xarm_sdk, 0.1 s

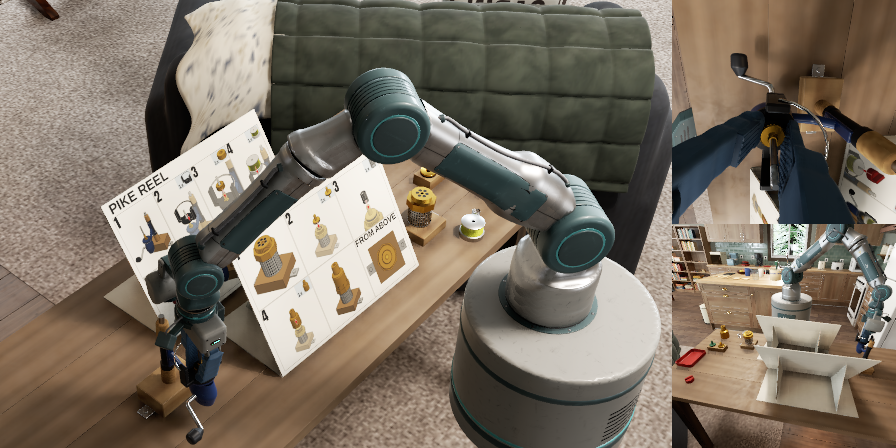R 389 509 145, 11 -2 -99, 98 -14 11, 22. Base. Camera -522 1134 1410, 52 -55 -66, -70 -71 3
arm.set_servo_cartesian([389.0, 509.0, 144.9, 173.5, 0.0, 81.6])
arm.set_gripper_position(207)
base.move(0.0, 0.0, 0.0)

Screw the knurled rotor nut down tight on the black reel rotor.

arm.set_servo_cartesian([389.1, 508.9, 145.3, 173.5, 0.1, 81.7])
arm.set_gripper_position(349)
